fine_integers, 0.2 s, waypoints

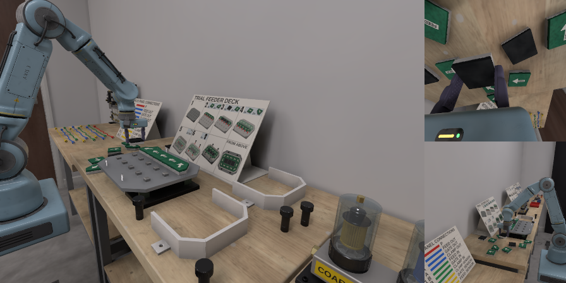R 448 52 78, -1 0 -100, -99 16 1, 54. Base. Camera 115 -850 315, 64 72 -26, 75 -66 2
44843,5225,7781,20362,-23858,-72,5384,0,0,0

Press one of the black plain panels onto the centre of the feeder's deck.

44136,1063,11081,17191,-26242,-81,4466,0,-1,0
